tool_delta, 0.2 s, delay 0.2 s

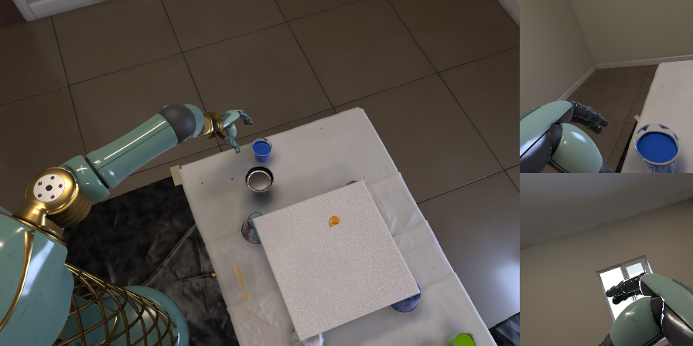R -185 627 -102, 33 18 93, 88 -42 -23, 81, tips 13 -10 103, 18 89 104, 3 89 105. L -35 1022 583, 39 91 -13, -32 0 -95, 77, tips 13 5 105, 18 -84 105, 3 -84 105. Camera 1112, 1 91 42, 100 -1 0

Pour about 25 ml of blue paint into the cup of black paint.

R500500500500500500500 L511501521t500500500i500500500m500500500
